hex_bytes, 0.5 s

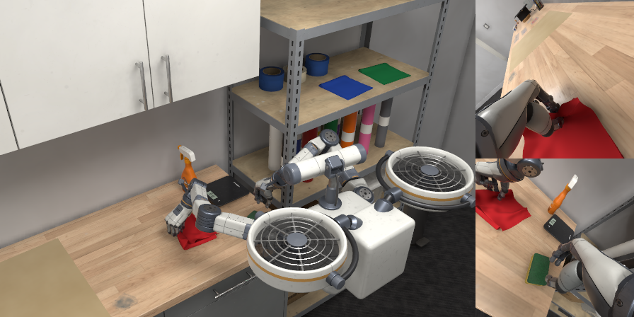R 100 1286 1624, 0 100 1, -65 -1 76, 27, tips 15 26 124, 24 68 125, 6 68 125, -10 41 66, -21 39 60. L -255 1401 1576, 0 100 1, 82 -1 57, 4, tips 15 -25 123, 22 -42 123, 5 -46 124, -10 -40 64, -21 -39 58. Camera 2326, 0 55 83, 100 0 0

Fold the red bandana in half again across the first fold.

800800800800800800B82800800800800800800800800800800800800800800800800800800800800800FE680A7A57E87F281C7F97FD8317F28028027C98067F27E3
